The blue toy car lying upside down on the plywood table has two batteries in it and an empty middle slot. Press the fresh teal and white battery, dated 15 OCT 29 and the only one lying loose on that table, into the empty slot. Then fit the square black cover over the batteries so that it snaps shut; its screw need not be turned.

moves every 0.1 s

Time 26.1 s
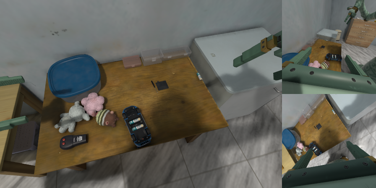C558 R573572313479593531596526487110e637549255 L427581298588524541540509409110e381581204

hold
R500503500e499505501 L500503500e496498499
R500510500e498515504 L500511500e491497499
R500516501499500500500e497524505 L500516500499500500500e489500498
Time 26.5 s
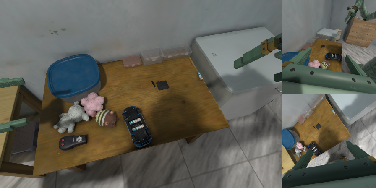C558 R573573312479593531596526487110e637549254 L428582296588524541540509409110e380578202

R500514500e497525504 L500514500e490501498
R500507499501500500500e498517502 L500506499501500500500e493499498
R500501498 Le496497498
hold
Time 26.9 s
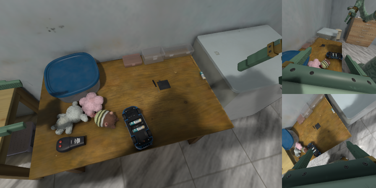C558 R574571309479593531596526487110e637553253 L428580294588524541540509409110e377573199

hold
hold
hold
R502506502501496499500
R503515504502492498500
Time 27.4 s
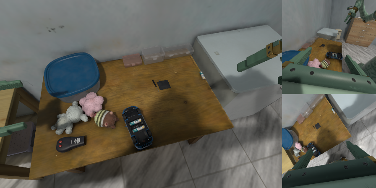C558 R574573310479593531596525490110e637553252 L428581294588524541540509409110e377573199

R505527508503485498500
R507538512504478499500
R507544515505475501500
R507545518507473502500
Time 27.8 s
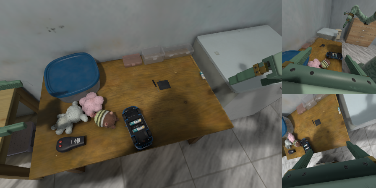C558 R576588315471591528595524520110e636561246 L428580294588524541540509409110e377573199

R506544522508473502500
R505543525509474500500
R503540529510475496500
R502537532510476493460e498492529
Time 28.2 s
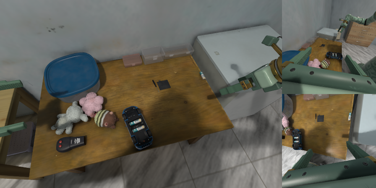C558 R578608326461589525579518558110e635562249 L428580294588524541540509409110e377573199

R501529530508480488460e495493535
R500522528506483484460e490503534
R499517529505484482482e483514535
R497514530503484480500e477518538
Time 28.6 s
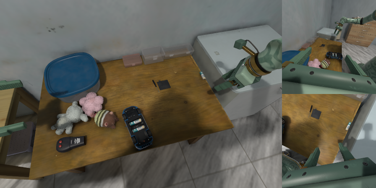C558 R579619339474594523561497579063e630563264 L428580294588524541540509409110e377573199

R496512532501484477500e471517542
R495509533500484476500
R495509534498483477500e466501546
R495511535496482478500e464491548
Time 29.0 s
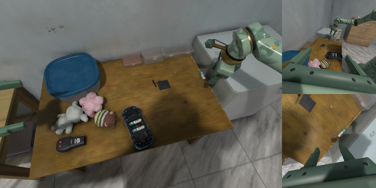C558 R577625353502598519535482592063e616568283 L428581294588524541540509409110e377573199

R496514536494481479500e460487547
R497517535492480480500e455487543
R499520533492481483500e452488538
R501521526492483486500e454493528
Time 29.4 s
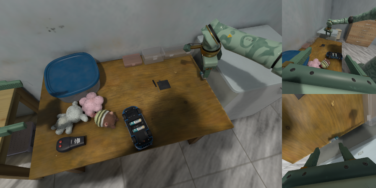C558 R576633368526596511502488599063e597563301 L428581294588524541540509409110e377573199

R503520518493485489500e460497519
R504517510495488493500e472500511
R504512505497492496500e482501505
R502509502498495498500e489501503
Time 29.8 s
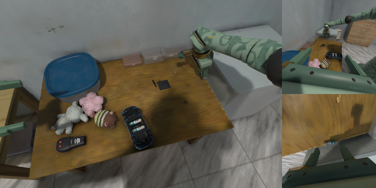C558 R577642373536593507483499599063e583563307 L428581294588524541540509409110e377573199

R501505501499497498500
R501502500500498499500
R500500500500499500500
hold
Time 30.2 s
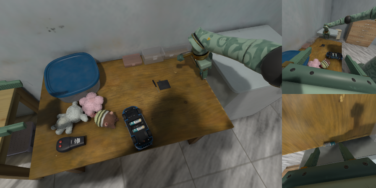C558 R578643373537593508479500598063e582563307 L428580294588524541540509409110e377573199

hold
hold
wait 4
R501499499
R501498499
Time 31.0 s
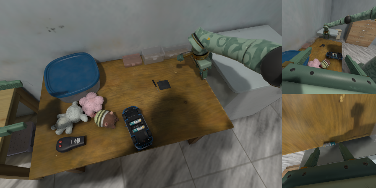C558 R578643373537593507480500598063e582563307 L428580294588524541540509409110e377573199

hold
hold
hold
R504502500
R508506501500501500500
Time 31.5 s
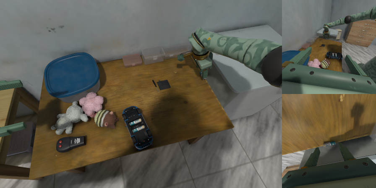C558 R579643373537593508479500598063e582563307 L428580294588524541540509409110e377573199

R511512501
R511516501500501500500
R508515501
R504513501
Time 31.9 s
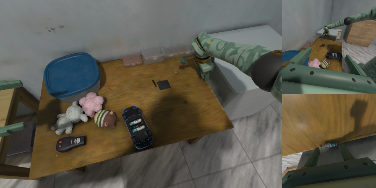C558 R583650374537593506481501598063e578567307 L428580294588524541540509409110e377573199

R502509500
R501505499
R500502500
hold
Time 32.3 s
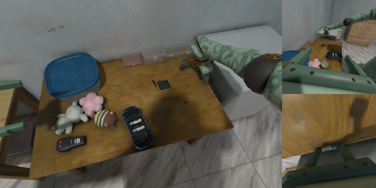C558 R583653374537593507481500598062e574569307 L428580294588524541540509409110e377573199

hold
R500500500500500500496
hold
R500501500500500500496
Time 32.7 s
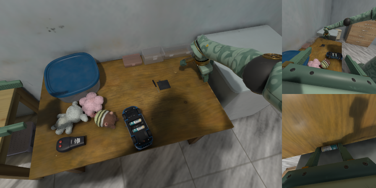C558 R583653374537593507481500598058e574569307 L428580294588524541540509409110e377573199

hold
R500500499500500500496
hold
R500500499500500500496
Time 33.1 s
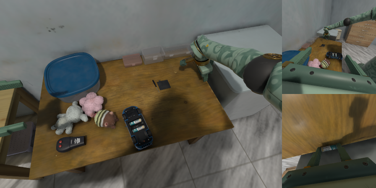C558 R583653374537593507481500598051e575569306 L428580294588524541540509409110e377573199

hold
R500500499500500500496
R500500500500500500505
hold
hold
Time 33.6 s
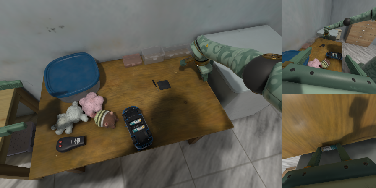C558 R583653374537593507481500598050e574569307 L428580294588524541540509409110e377573199

hold
R500501499
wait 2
R500493499
R500484499500501501500
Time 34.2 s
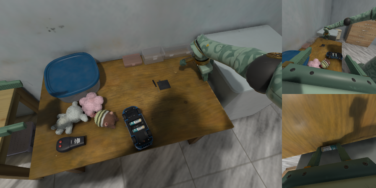C558 R583651374537593507481500598050e576568306 L428580294588524541540509409110e377573199

R499469498503506504500
R495459495507510507500
R488459489509511510500
R480466483509512511500
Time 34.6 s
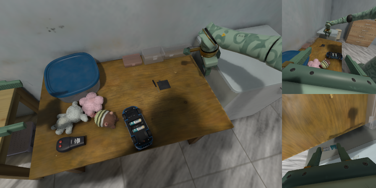C558 R579635371528595513496487599050e594559304 L428580294588524541540509409110e377573199

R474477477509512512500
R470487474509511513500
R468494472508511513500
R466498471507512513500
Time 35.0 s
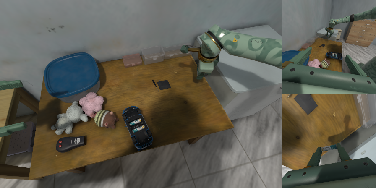C558 R566630359513596523516475595050e606558298 L428580294588524541540509409110e377573199

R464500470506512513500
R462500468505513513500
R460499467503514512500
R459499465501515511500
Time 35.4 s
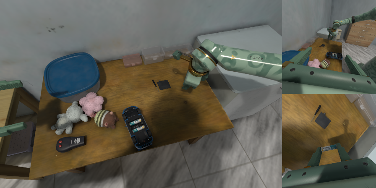C558 R549630345501596528540474588050e609562294 L428580294588524541540509409110e377573199

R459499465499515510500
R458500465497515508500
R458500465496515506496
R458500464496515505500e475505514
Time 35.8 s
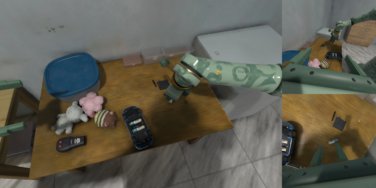C558 R530630330496597525562483577041e603568295 L428580294588524541540509409110e377573199

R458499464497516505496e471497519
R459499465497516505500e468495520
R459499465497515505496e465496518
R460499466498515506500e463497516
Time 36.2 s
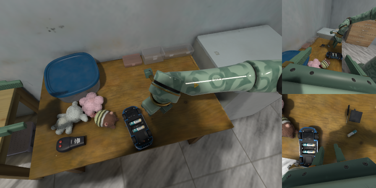C558 R512630315494597523579491560033e588567303 L428581294588524541540509409110e377573199

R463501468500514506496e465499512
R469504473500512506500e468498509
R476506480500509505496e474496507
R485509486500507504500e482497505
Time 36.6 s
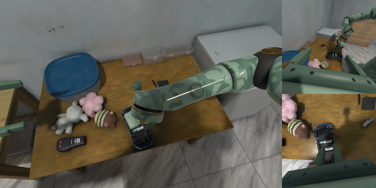C558 R499633304490596525589497546025e574566308 L428581294588524541540509409110e377573199

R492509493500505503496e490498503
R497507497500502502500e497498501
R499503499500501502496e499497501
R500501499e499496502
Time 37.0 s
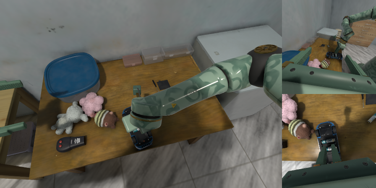C558 R498636303488596525590500543017e571565309 L428581294588524541540509409110e377573199

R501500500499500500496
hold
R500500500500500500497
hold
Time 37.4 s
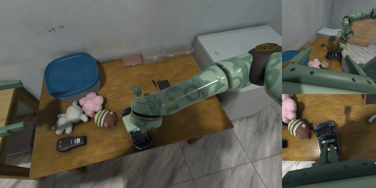C558 R498636303488596525590500543009e571564309 L428581294588524541540509409110e377573199

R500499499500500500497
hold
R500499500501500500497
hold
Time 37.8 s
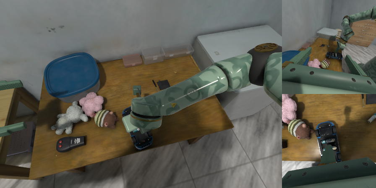C558 R498636303488596525590500543000e571564309 L428581294588524541540509409110e377573199

R500500500500500500500
hold
R501499500
R504495503500498500500e504491503
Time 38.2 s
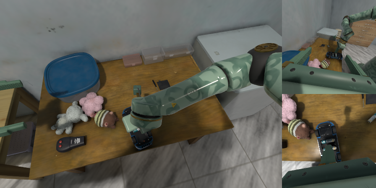C558 R498636303488596525590500543000e571564309 L428581294588524541540509409110e377573199

R508492508500496500500e509482505
R518492517500493501500e523482502
R527494527500489501500e537484498
R534498533501487499500e540485494
